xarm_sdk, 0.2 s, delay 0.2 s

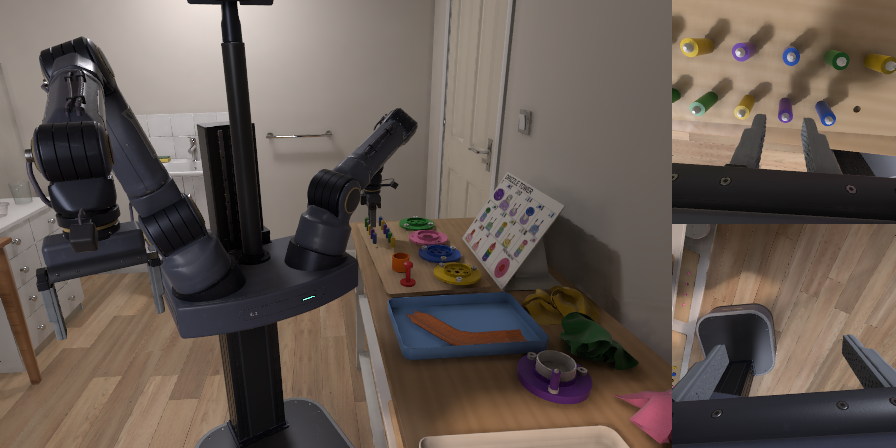R 409 -344 1099, 0 0 -100, 0 -100 0, 110. L -304 569 839, 0 0 -100, 91 -41 0, 34. Base. Camera 1014 -330 1410, -82 46 -34, 50 87 -3
right.set_servo_cartesian([409.1, -343.7, 1099.2, -180.0, 0.1, 0.0])
right.set_gripper_position(850)
left.set_servo_cartesian([-304.5, 569.2, 839.2, -179.8, -0.2, 65.8])
left.set_gripper_position(260)
base.move(0.0, 0.0, 0.0)

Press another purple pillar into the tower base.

right.set_servo_cartesian([408.9, -343.7, 1099.2, -180.0, 0.1, 0.0])
left.set_servo_cartesian([-303.5, 570.2, 808.4, -179.9, -0.1, 65.8])
base.move(0.2, 0.0, 0.0)
